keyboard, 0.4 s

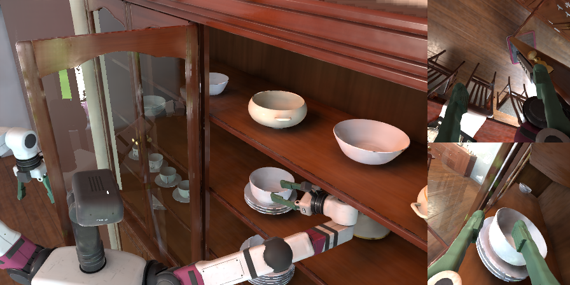R 214 706 969, -75 17 64, 59 -28 76, 45. L -562 743 984, 0 100 0, 99 0 -16, 100. Camera 851, 0 48 88, 100 -1 0

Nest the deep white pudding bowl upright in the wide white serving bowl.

R> d36 r3 w17 k4 e11 j10
